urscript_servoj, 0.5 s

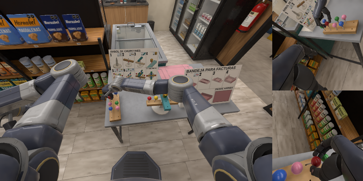R joints -10 73 -97 55 69 -38 18, 517 197 916, -1 0 -100, 57 82 0, 23, tips 15 27 124, 24 65 125, 6 66 125, -10 40 63, -22 39 57. L joints 10 85 98 101 -62 -113 -143, 335 439 1022, -1 0 -100, -84 55 1, 96, tips 15 12 123, 21 -106 124, 4 -106 125, -13 -107 122, -28 -104 102. Torso joints 668. Base. Head 0 52. Camera 110 2 1522, 61 0 -79, 0 -100 0
servoj([-0.1699, 1.2704, -1.6947, 0.9539, 1.1968, -0.6713, 0.3216]) # right
rq_move(193) # right
set_thumb([0.015, 0.027, 0.124]) # right
set_index([0.024, 0.065, 0.125]) # right
set_middle([0.006, 0.066, 0.125]) # right
set_ring([-0.010, 0.040, 0.063]) # right
set_little([-0.022, 0.039, 0.057]) # right
servoj([0.1800, 1.4856, 1.7119, 1.7693, -1.0833, -1.9775, -2.4882]) # left
rq_move(0) # left
set_thumb([0.015, 0.012, 0.123]) # left
set_index([0.021, -0.106, 0.124]) # left
set_middle([0.004, -0.106, 0.125]) # left
set_ring([-0.013, -0.107, 0.122]) # left
set_little([-0.028, -0.104, 0.102]) # left
set_torso([0.668])
set_base([0.000, 0.000, 0.0000])
set_head([0.0006, 0.9082])

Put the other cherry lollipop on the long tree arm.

servoj([-0.1327, 1.3975, -1.6582, 1.0614, 1.2546, -0.7876, 0.3504]) # right
rq_move(232) # right
set_thumb([0.015, 0.030, 0.124]) # right
set_index([0.023, 0.064, 0.126]) # right
set_middle([0.006, 0.065, 0.125]) # right
set_little([-0.021, 0.039, 0.056]) # right
servoj([0.1799, 1.4882, 1.7087, 1.7702, -1.0860, -1.9800, -2.4872]) # left
set_torso([0.666])
set_base([0.000, 0.000, 0.0001])
